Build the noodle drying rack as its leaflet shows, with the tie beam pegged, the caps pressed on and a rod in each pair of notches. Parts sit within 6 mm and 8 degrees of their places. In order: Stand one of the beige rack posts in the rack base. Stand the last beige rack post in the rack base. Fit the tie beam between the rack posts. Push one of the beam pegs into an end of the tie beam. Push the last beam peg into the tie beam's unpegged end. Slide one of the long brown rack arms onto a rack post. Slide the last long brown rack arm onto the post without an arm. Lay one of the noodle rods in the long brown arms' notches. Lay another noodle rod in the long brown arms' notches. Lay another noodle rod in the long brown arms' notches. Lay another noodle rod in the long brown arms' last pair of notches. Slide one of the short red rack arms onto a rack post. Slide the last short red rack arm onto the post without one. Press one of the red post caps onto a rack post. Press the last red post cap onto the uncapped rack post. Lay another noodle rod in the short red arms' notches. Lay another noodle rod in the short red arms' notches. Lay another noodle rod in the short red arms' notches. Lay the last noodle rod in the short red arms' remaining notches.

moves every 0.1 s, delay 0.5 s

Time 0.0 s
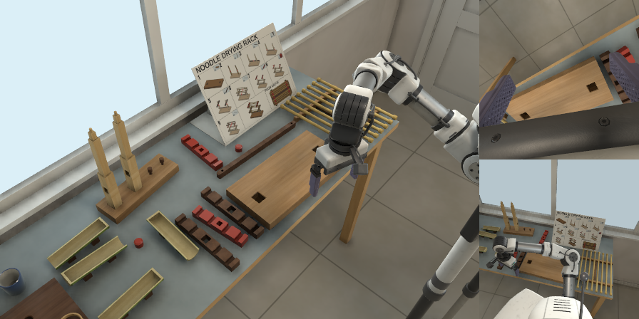C546 R558702422500600500412500453110e599672497

hold
R500498500
R500492500e500492500
R500483500e500483500
R500475500e500476500
R500471500e500474499
R500472500e500474499
R500475499e500475499
R500478500e500477500
R500477500e500477500
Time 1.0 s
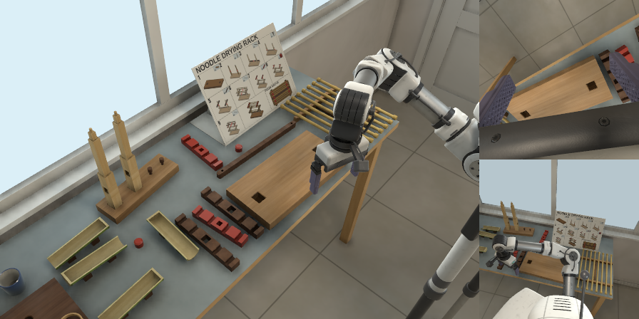C546 R558697422500600500412500453110e599666497

R500477500e500477500
R500479500e500478500
R500485500e500481502
hold
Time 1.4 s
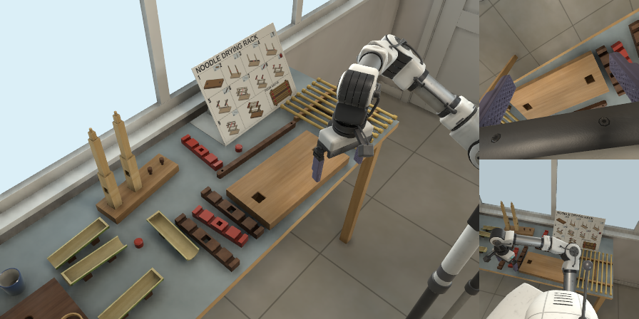C546 R558686422500600500412500453110e599656497

hold
hold
hold
hold
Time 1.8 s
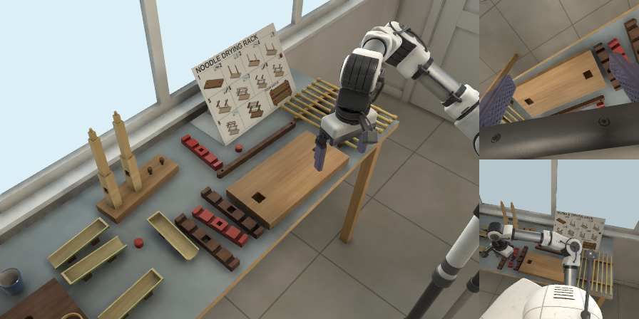C546 R558678422500600500412500453110e599648497

hold
B500501500
B502505500
B504510500
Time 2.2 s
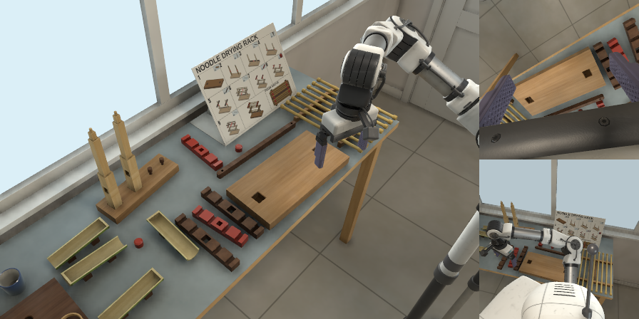C546 R558677422500600500412500453110e599647497

B507516500
B509522500
B512527500
B514531500
B515535500
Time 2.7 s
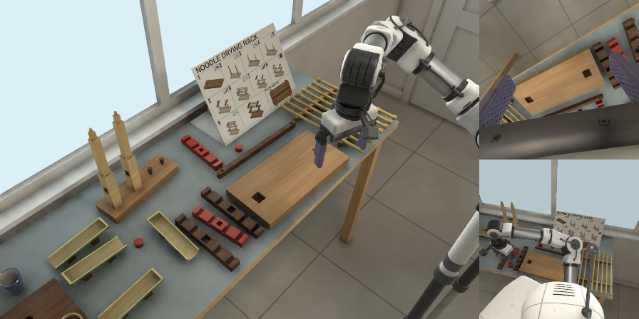C546 R556677422500600500412500453110e597647497

B516539499
B518542499
B519544499
B520545500
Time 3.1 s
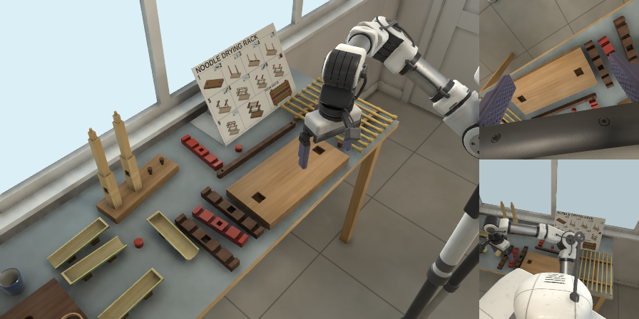C546 R545677421500600500412500453110e586647496

B520546500
B520546500
B519546500
B519545500
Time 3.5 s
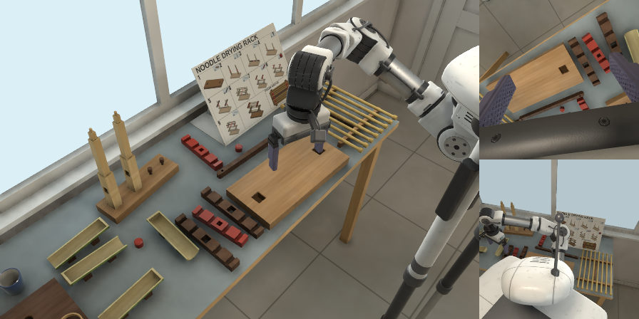C546 R527677419500600500412500453110e569647495

B518543500
B517540499
B515536499
B514532499
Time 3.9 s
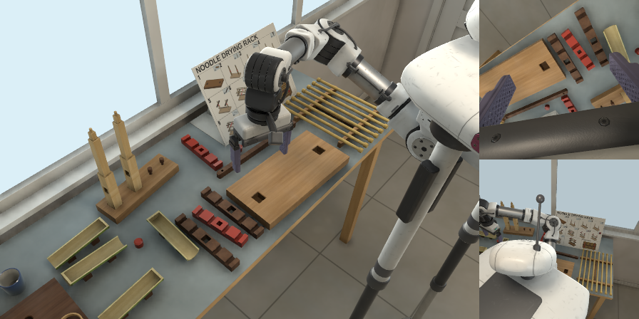C546 R507677418500600500412500453110e549647493

B512528500
B510523500
B508518500
B506513500
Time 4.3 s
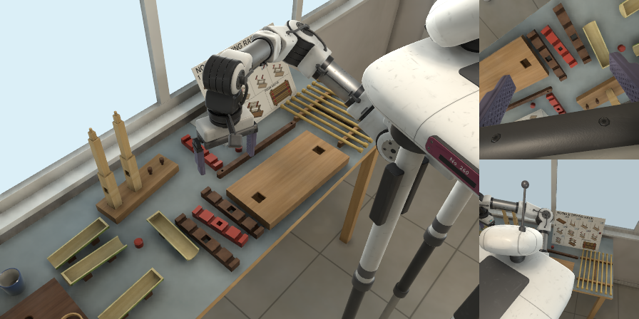C546 R490677416500600500412500453110e531647491

R501499500 B503507500
hold
hold
hold
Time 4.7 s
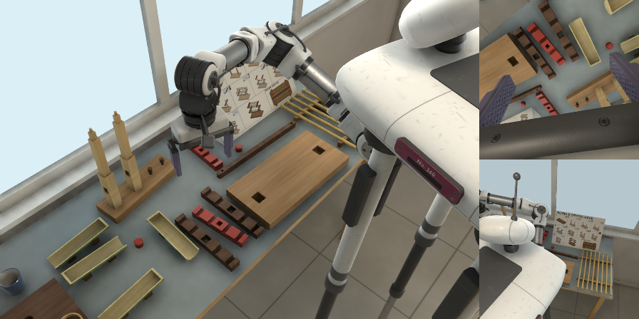C546 R479677416500600500412500453110e521647491

hold
hold
R492501506499503500500
R482503512498508499491
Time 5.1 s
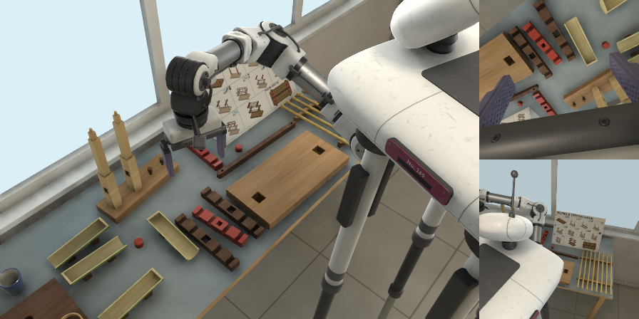C546 R477677415500600500412500453110e519647490

R466506522496515498500
R455507529494522498479
R448506534491528498500
R446504536490531499470
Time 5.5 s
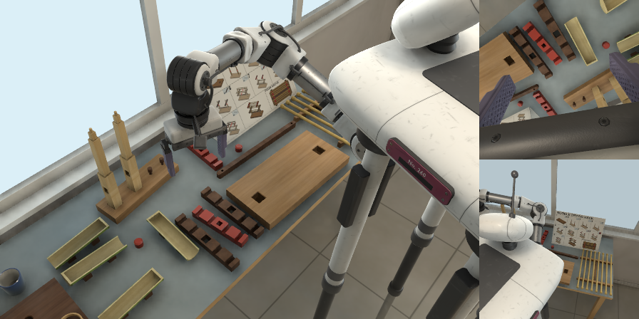C546 R476677416500600500411500454110e519647491

R445502537490533500500
R445501536490534501488
R444502537490534502500
R442504538490533504487
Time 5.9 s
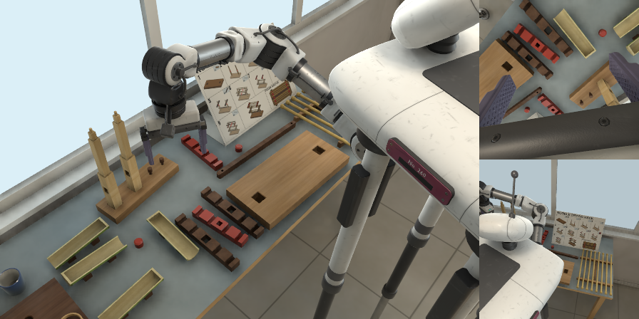C546 R460679426502600491402500480095e518651493

R439508538492531505500
R439513536493527505497
R444518532496517504500
R452521526498508502500
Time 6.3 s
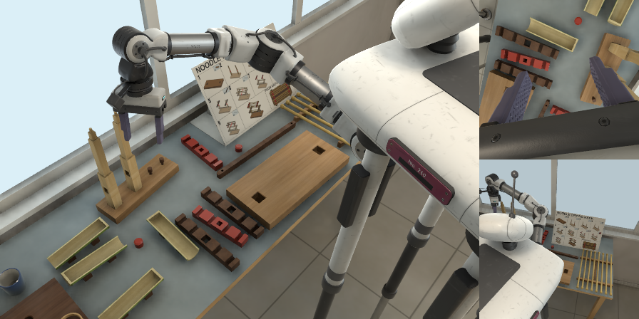C546 R438680441495597478403501525068e517654493

R466521516500503501500
R479518507
R490510503
hold
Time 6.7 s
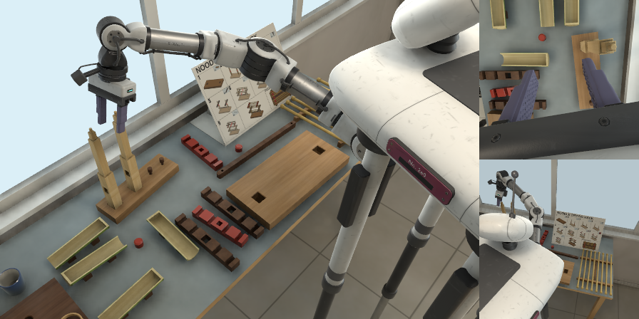C546 R415685456481594472418501558052e511658486

hold
hold
hold
R498507499
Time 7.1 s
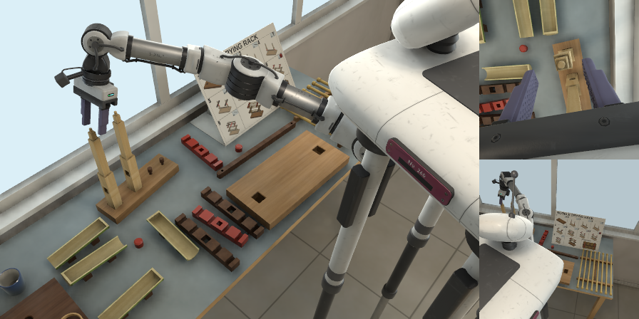C546 R405692460480594472420501560052e504662474

R497515499500499500494
R495526498
R495530498500499501484
R496530496
R496524496
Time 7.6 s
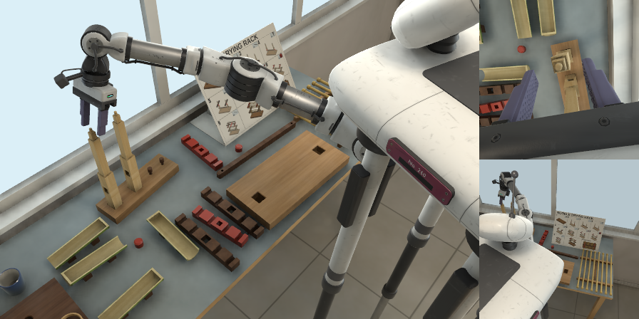C546 R405692460480594473420500560052e504662474

R496518495
R497513496
R499507498
hold
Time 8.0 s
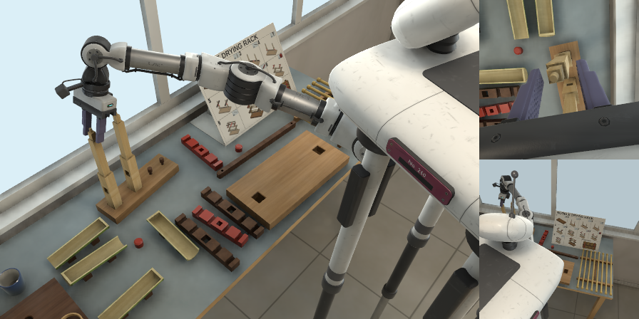C546 R403702459480594472419500559036e504668477

R500500500
R500500499500500500464
hold
hold
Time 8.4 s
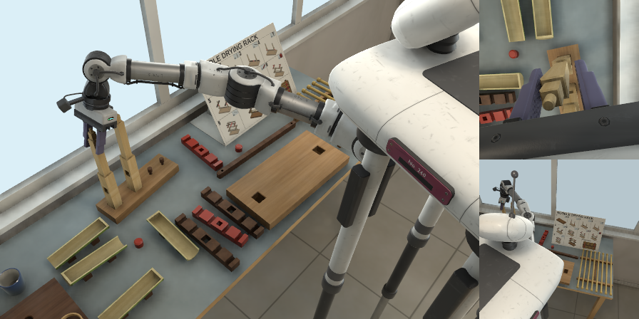C546 R402709458479594472419500559036e503671477

R500500501
hold
hold
hold
